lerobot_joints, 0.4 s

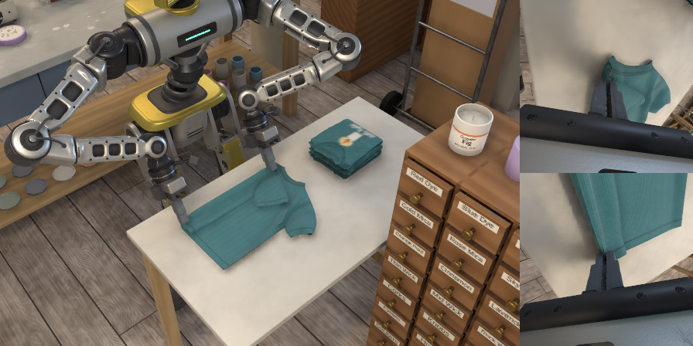R joints 69 67 -115 139 -161 67 1, 320 -227 28, 46 1 -89, 89 2 46, 4. L joints 74 24 -118 130 -149 88 29, 312 73 26, 46 1 -89, 89 2 46, 4. Torso joints 430. Base. Camera 1236 -658 1139, -58 43 -70, 62 79 -2
{"right_j1.pos": 68.7, "right_j2.pos": 67.0, "right_j3.pos": -115.1, "right_j4.pos": 138.7, "right_j5.pos": -160.7, "right_j6.pos": 67.1, "right_j7.pos": 1.1, "right_grip.pos": 3, "left_j1.pos": 73.7, "left_j2.pos": 24.4, "left_j3.pos": -117.9, "left_j4.pos": 130.2, "left_j5.pos": -149.2, "left_j6.pos": 87.9, "left_j7.pos": 29.4, "left_grip.pos": 4, "t1.pos": 430.0, "forward.pos": 0.0, "left.pos": 0.0, "turn_left.pos": 0.0}

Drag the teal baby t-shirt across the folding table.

{"right_j1.pos": 67.4, "right_j2.pos": 67.2, "right_j3.pos": -115.6, "right_j4.pos": 139.0, "right_j5.pos": -162.7, "right_j6.pos": 67.1, "right_j7.pos": 1.9, "right_grip.pos": 1, "left_j1.pos": 72.8, "left_j2.pos": 24.2, "left_j3.pos": -118.6, "left_j4.pos": 130.6, "left_j5.pos": -150.4, "left_j6.pos": 88.6, "left_j7.pos": 30.2, "left_grip.pos": 1, "t1.pos": 430.1, "forward.pos": 0.0, "left.pos": 0.0, "turn_left.pos": 0.0}
